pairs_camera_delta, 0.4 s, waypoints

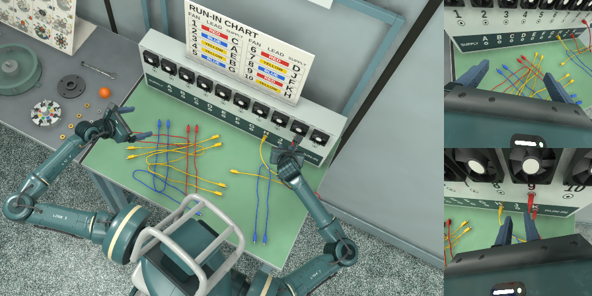R 227 1 1585, 8 -33 94, 99 15 -3, 24. L -291 -93 1559, 67 -20 72, 57 75 -33, 110. Base. Camera 1593, 4 -43 -90

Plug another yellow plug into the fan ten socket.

R: position x=-31 y=+21 z=+12 rotation rx=+1.2 ry=-11.4 rz=-23.3 | L: position x=+0 y=+0 z=+0 | base forward=+0 left=+0 turn_left=+0.0
